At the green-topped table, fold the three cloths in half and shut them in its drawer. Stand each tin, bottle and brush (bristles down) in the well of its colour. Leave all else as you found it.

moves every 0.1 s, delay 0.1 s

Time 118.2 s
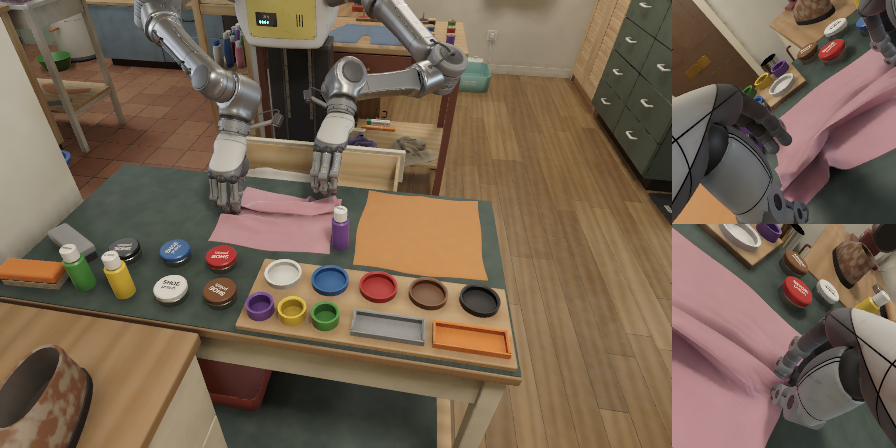C539 R446639442493600499484498401000t519551630i525564635m506562634r489560631e396558528 L495629449496598479521521596059t512487634i525412635m507412635r489411631e572598538

Rt501517491 L499499498
Rt501517491 L498499494501500500500
Rt501517491 L496499488502500500500
Rt501517491 L496499484
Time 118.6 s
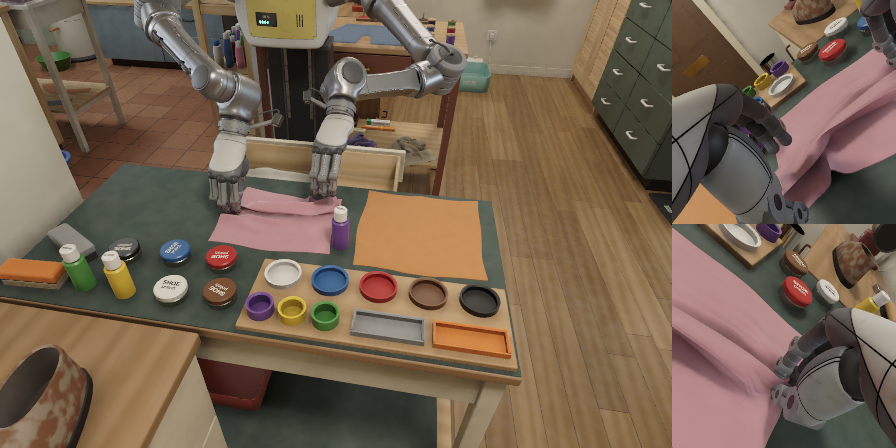C539 R446639442493600499484498401000t519551630i525564635m506562634r489560631e396558528 L494629447496598481521520596059t512487634i525412635m507412635r489411631e571597538

Rt501517491 L496498481502500500500
Rt501517491 L495498480502500499500
Rt501517491 L495502484
Rt501517491 L497505489501500500500
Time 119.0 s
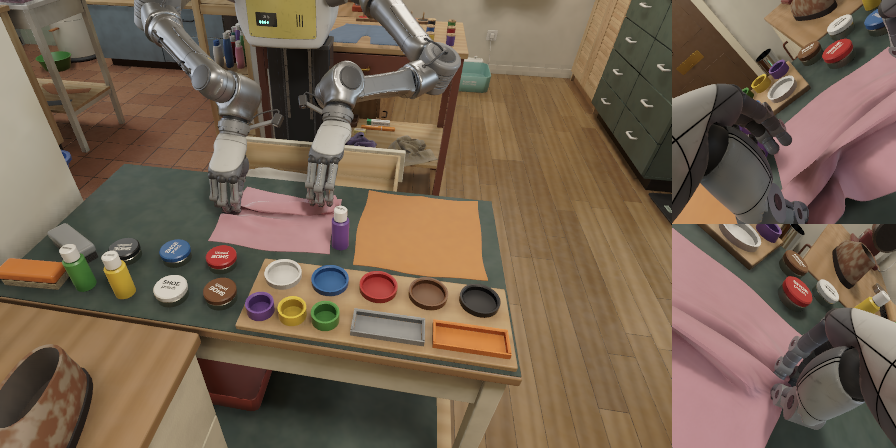C539 R446639442493600499484498401000t519551630i525564635m506562634r489560631e396558528 L492629439497599484521516596059t512487634i525412635m507412635r489411631e565595533

Rt501517491 L498507494
Rt501517491 L499508497
Rt501517491 L500510499
Rt501517491 L499509500
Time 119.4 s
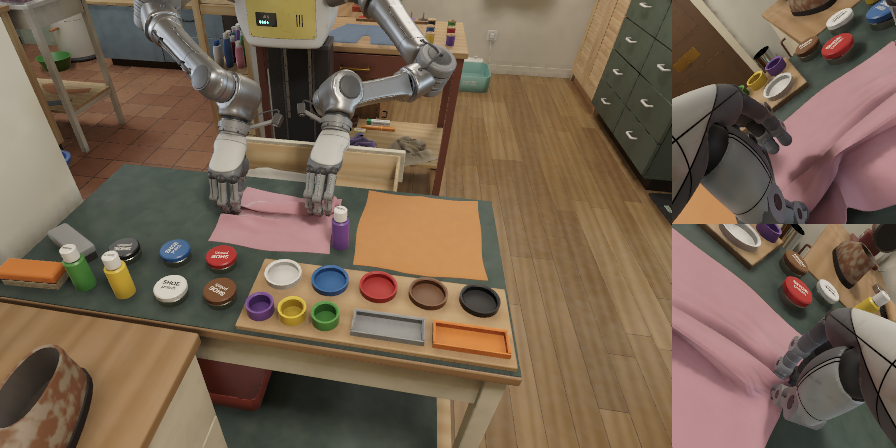C539 R446639442493600499484498401000t519551630i525564635m506562634r489560631e396558528 L492633436496599485521516597059t512487634i525412635m507412635r489411631e562596531

Rt501517491 L499508500
Rt501517491 L499507500
Rt501517491 L499505500
Rt501517491 L499503501
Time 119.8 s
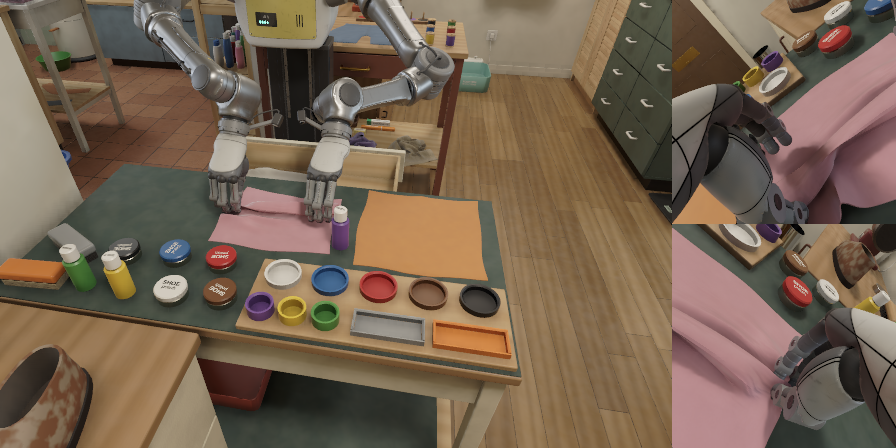C539 R446639442493600499484498401000t519551630i525564635m506562634r489560631e396558528 L492637435496599485521516596059t512487634i525412635m507412635r489411631e561598532

Rt501517491 L500501502
Rt501517491 L500501504
Rt501517491 L501501506
Rt501517491 L501501509
